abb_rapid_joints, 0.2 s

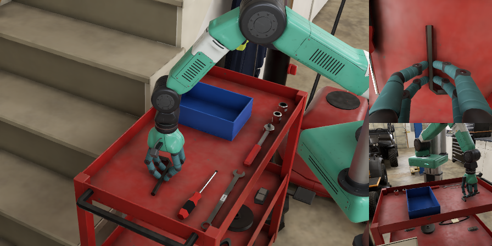R joints -66 55 90 0 35 13, 277 499 791, 0 0 -100, 59 80 0, 7, tips 18 -11 146, 18 12 146, -18 13 146, -18 -11 146. Torso joints 783. Camera -741 803 1713, 77 -27 -58, -30 -95 4
MoveAbsJ [-66.5,54.8,90.0,0.1,35.2,12.8], vmax, fine, tool0;
g_MoveTo 7.4;
Set_thumb [18.4,-11.0,146.1];
Set_index [18.4,12.4,146.0];
Set_middle [-18.4,12.6,146.2];
Set_ring [-18.4,-10.7,146.3];
Set_torso [783.3];

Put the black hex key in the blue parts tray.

MoveAbsJ [-66.4,53.7,90.0,0.1,36.2,12.8], vmax, fine, tool0;
g_MoveTo 0.0;
Set_thumb [18.4,6.0,137.7];
Set_index [18.4,-11.9,133.6];
Set_middle [-18.4,-12.7,133.8];
Set_ring [-18.4,15.3,132.9];
